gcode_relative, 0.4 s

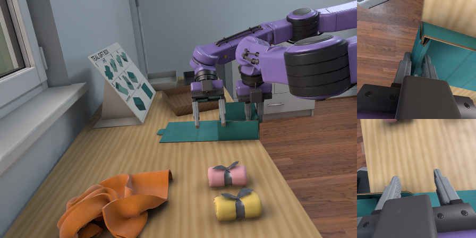R 590 118 852, -20 62 -75, 96 29 -1, 64. L 480 15 828, 3 -19 -98, 96 29 -3, 23. Base. Camera 365 884 1172, 36 -86 -35, -93 -35 -11

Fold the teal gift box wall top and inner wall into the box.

T1 G91 G1 X0.7 Y2.2 Z22.2 A0.1 B-1.5 C1.7 S65.0
T2 G91 G1 X0.0 Y0.0 Z0.0 A0.0 B0.0 C0.0 S19.2
M100 (base) 0.0 0.0 -0.1
